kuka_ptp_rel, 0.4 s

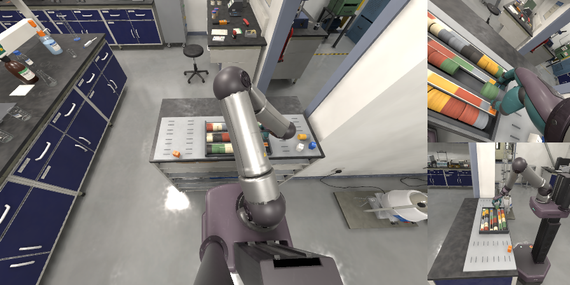R joints -18 55 -58 123 -63 -56 64, 461 -152 97, 0 0 -100, 100 -1 0, 29, tips 15 24 124, 24 68 126, 7 68 125, -10 42 56, -22 42 51. Torso joints 817. Base. Camera 10 151 796, 51 -2 -86, -4 -100 0

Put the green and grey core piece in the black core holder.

PTP_REL {A1 -8.62, A2 -0.89, A3 2.98, A4 0.99, A5 5.71, A6 6.88, A7 2.40}
GRIP(14.4)
